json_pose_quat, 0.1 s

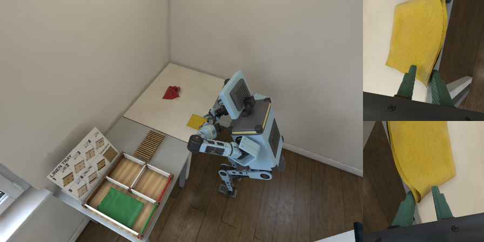R 455 -78 826, 67 12 -74, 74 0 67, 30. L 447 53 820, 64 -26 -72, -75 0 -67, 26. Base. Camera 174 1105 2191, 26 -59 -77, -89 -45 4
{"right": {"position": [0.455, -0.078, 0.826], "rotation": [0.215, 0.642, 0.675, 0.293], "gripper": 0.030}, "left": {"position": [0.447, 0.053, 0.820], "rotation": [0.165, -0.622, 0.689, -0.335], "gripper": 0.026}, "base": [0.000, 0.000, 0.000]}

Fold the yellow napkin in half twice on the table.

{"right": {"position": [0.456, -0.078, 0.827], "gripper": 0.021}, "left": {"position": [0.450, 0.054, 0.823], "rotation": [0.164, -0.621, 0.687, -0.340], "gripper": 0.018}}
